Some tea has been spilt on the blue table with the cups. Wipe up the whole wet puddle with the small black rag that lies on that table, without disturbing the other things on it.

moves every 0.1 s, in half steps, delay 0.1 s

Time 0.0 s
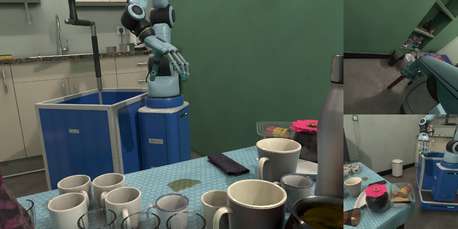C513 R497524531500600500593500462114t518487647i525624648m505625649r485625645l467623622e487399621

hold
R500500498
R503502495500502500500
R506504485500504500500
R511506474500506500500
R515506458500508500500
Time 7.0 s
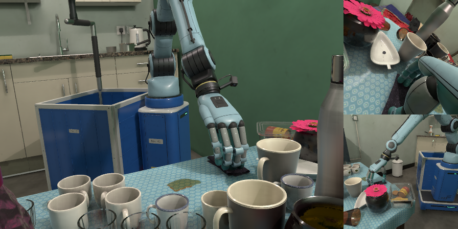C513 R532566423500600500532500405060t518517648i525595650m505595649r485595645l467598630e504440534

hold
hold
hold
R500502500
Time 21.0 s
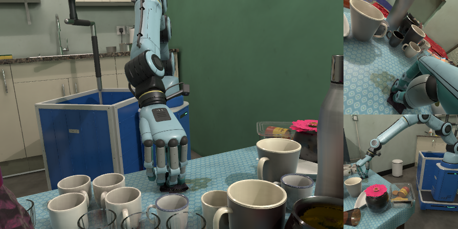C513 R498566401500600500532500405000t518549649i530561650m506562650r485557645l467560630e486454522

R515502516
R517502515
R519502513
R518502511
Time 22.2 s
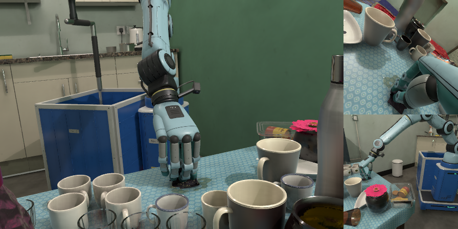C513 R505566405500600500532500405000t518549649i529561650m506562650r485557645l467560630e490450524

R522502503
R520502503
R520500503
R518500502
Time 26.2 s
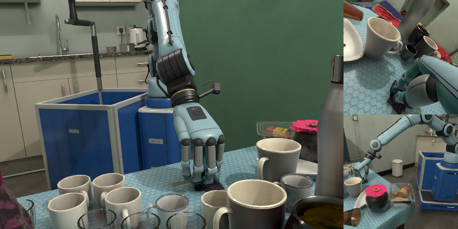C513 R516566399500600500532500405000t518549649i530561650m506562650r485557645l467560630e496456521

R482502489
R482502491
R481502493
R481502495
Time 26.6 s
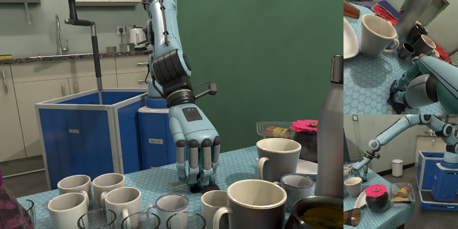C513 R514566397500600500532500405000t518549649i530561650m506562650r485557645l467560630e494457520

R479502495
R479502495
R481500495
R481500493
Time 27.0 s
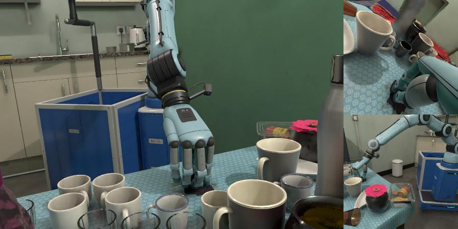C513 R510566396500600500532500405000t518549649i530561650m506562650r485557645l467560630e493458519

R482500491
R480500491
R480500491
R480500491
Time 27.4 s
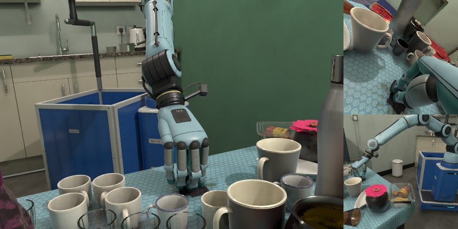C513 R508566395500600500532500405000t518549649i530561650m506562650r485557645l467560630e491459519

R482500491
R481500493
R483500496
R482500498
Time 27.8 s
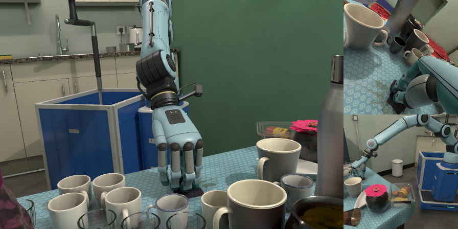C513 R505566394500600500532500405000t518549649i530561650m506562650r485557645l467560630e490460518

R482500499
R481500503
R480500505
R482500508
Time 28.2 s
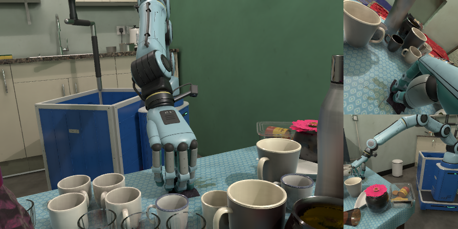C513 R502566393500600500532500405000t518549649i530561650m506562650r485557645l467560630e488460518

R483502508
R488500514
R492500516
R497500520e499478506
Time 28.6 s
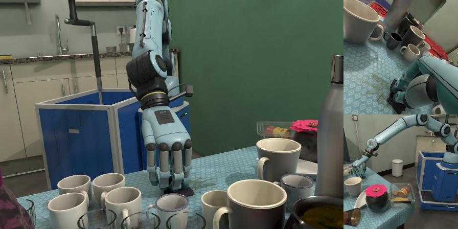C513 R499566395500600500532500405000t518549649i530561650m506562650r485557645l467560630e487459519

R501500519
R506500518
R510502517
R513502514
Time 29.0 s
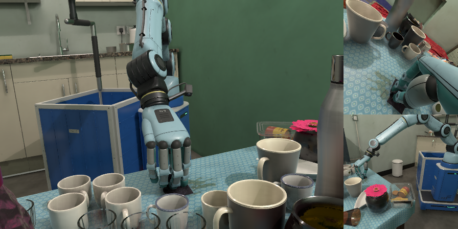C513 R499566398500600500532500405000t518549649i530561650m506562650r485557645l467560630e487456520

R514502512
R514502512
R516502512
R516502510
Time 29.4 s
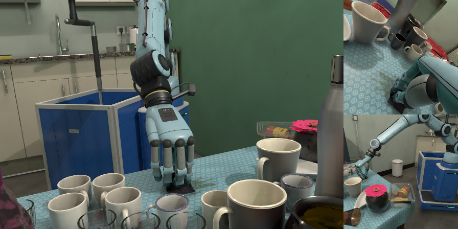C513 R501566400500600500532500405000t518549649i530561650m506562650r485557645l467560630e488454521

R516502508
R517502506
R519502505
R521502505
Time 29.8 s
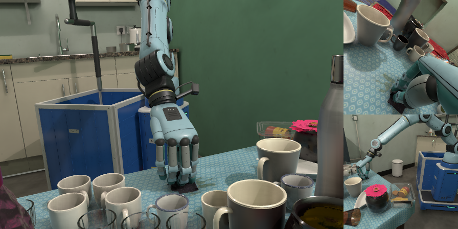C513 R504566401500600500532500405000t518549649i530561650m506562650r485557645l467560630e489453521

R521502505
R521502505
R521502505
R523502506
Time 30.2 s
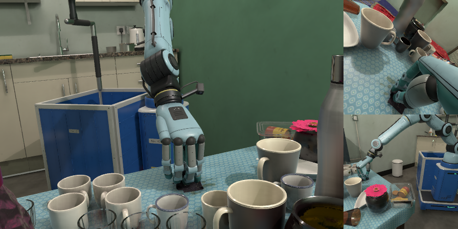C513 R507566402500600500532500405000t518549649i529561650m506562650r485557645l467560630e491452522

R523502506
R521500505
R521500505
R521500505
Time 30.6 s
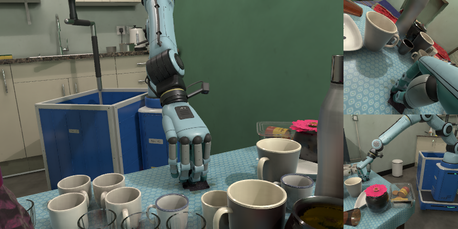C513 R510566402500600500532500405000t518549649i530561650m506562650r485557645l467560630e492452522

R521500505
R522500503
R520500503
R520500503
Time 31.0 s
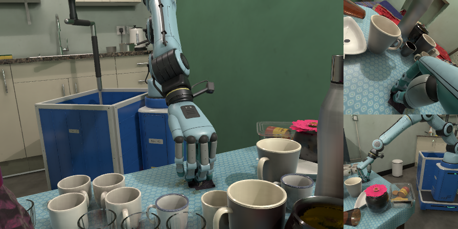C513 R514566403500600500532500405000t518549649i530561650m506562650r485557645l467560630e494451523

R517500504
R519502505
R519502505
R519502505
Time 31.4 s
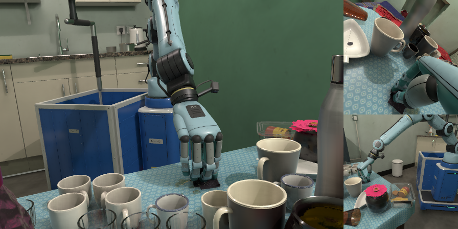C513 R517566404500600500532500405000t518549649i530561650m506562650r485557645l467560630e496451523

R519502505
R520502503
R520502503
R519502505
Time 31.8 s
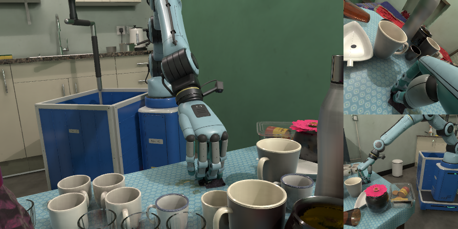C513 R520566404500600500532500405000t518549649i530561650m506562650r485557645l467560630e497451523

R519502507
R517502506
R517502504
R517502504
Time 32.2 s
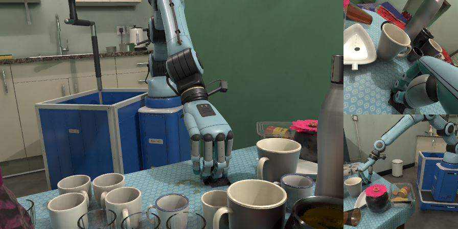C513 R522566405500600500532500405000t518549649i530561650m506562650r485557645l467560630e499450524

R516502504
R514500503
R510500502
hold
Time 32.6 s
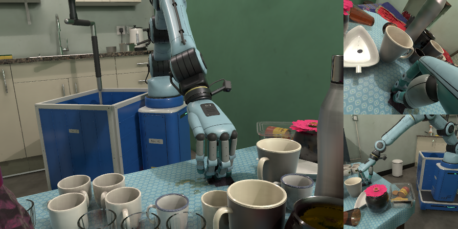C513 R525566406500600500532500405000t518549649i530561650m506562650r485557645l467560630e500450524

hold
hold
R500502500
R498502501
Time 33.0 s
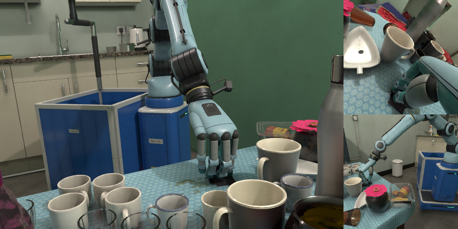C513 R525566406500600500532500405000t518549649i530561650m506562650r485557645l467560630e500450524

R495502505
R492502506
R487502509
R485504511
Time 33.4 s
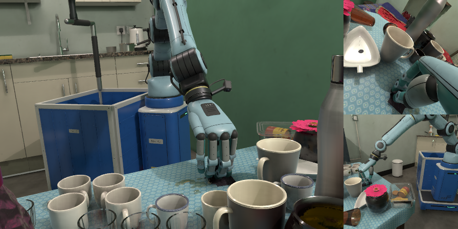C513 R524566406500600500532500405000t518549649i530561650m506562650r485557645l467560630e500450524

R483502510
R483502510
R481502510
R482502508
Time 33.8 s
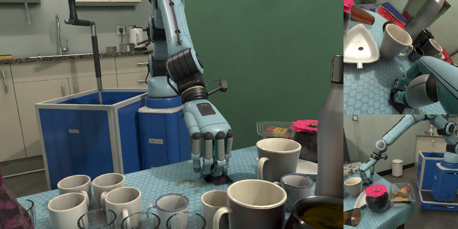C513 R522566408500600500532500405000t518549649i530561650m506562650r485557645l467560630e499449525

R482502508
R482502508
R482502508
R480502505
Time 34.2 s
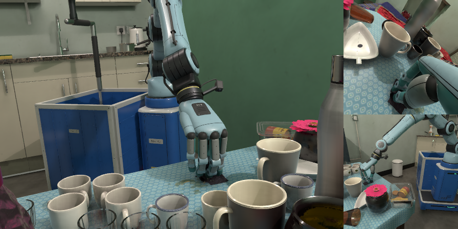C513 R519566409500600500532500405000t518549649i530561650m506562650r485557645l467560630e498448526

R481502503
R479502501
R480502499
R480502499
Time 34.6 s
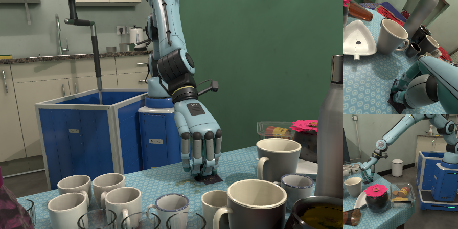C513 R516566409500600500532500405000t518549649i530561650m506562650r485557645l467560630e496447526

R480502499
R480502499
R480502499
R480502499
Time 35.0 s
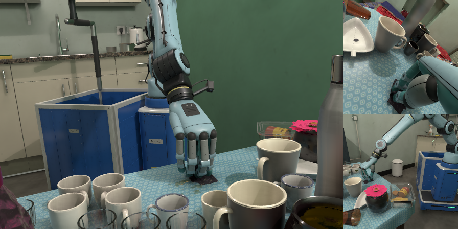C513 R514566409500600500532500405000t518549649i530561650m506562650r485557645l467560630e494447526

R480502497
R480502497
R481502495
R481502495
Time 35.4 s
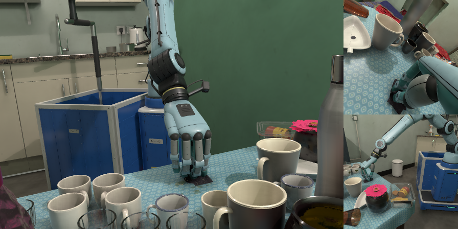C513 R511566409500600500532500405000t518549649i530561650m506562650r485557645l467560630e493448526

R481502495
R481502495
R481502495
R481502495
